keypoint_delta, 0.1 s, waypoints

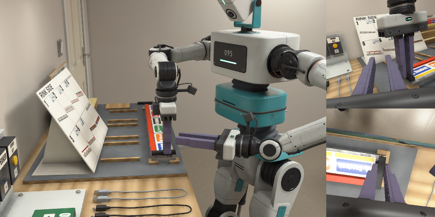R 7 471 1133, 0 100 0, 9 0 -100, 15. L 50 402 1045, -94 0 33, 33 0 94, 24. Base. Camera 531, 0 28 96, 100 1 0

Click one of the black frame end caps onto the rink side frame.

R500511501501500484498499515 L500499499500502502500502502 B500500500
